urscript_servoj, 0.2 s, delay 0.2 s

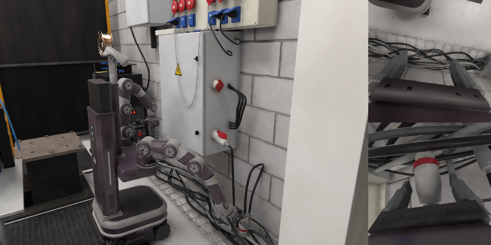R joints 47 88 19 44 -69 -28 41, 534 -554 225, 68 -12 -73, 20 98 3, 85. L joints 8 -2 -2 143 1 38 -9, 310 219 605, 2 0 -100, 0 100 0, 94. Torso joints 271. Camera -475 -1574 1271, 49 83 -28, 86 -51 -2
servoj([0.8277, 1.5413, 0.3336, 0.7754, -1.2044, -0.4811, 0.7115]) # right
rq_move(24) # right
servoj([0.1480, -0.0393, -0.0377, 2.4994, 0.0214, 0.6674, -0.1649]) # left
rq_move(0) # left
set_torso([0.271])

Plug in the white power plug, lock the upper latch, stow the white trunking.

servoj([0.8204, 1.5870, 0.2984, 0.7448, -1.2179, -0.4689, 0.7373]) # right
servoj([0.1469, -0.0381, -0.0369, 2.4995, 0.0201, 0.6658, -0.1628]) # left
